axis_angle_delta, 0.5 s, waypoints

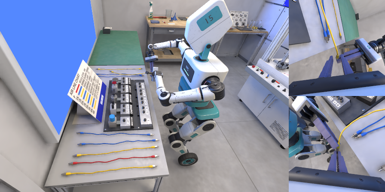R 301 -407 18, -7 61 -79, 73 -51 -46, 4. L 321 -372 33, 3 -87 -49, -8 -49 87, 32. Base. Camera 587 862 816, -13 -75 -65, -99 12 6

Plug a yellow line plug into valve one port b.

right position: 0.0 0.0 0.0; gripper: 0.0
left position: 0.1 -0.4 -0.1; rotation: -0.33 -0.43 0.84 0.2; gripper: 0.0
base: 0.0 0.0 0.0
